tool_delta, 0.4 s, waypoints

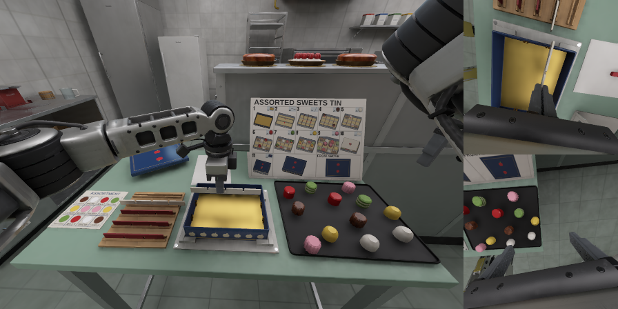R 488 205 304, 0 100 0, 99 0 10, 110. L -33 329 342, 0 100 0, 4 0 100, 2. Base. Camera 1275, 0 54 84, 100 0 0

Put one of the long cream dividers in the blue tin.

R500500500 L495499503500500500498 B500500500
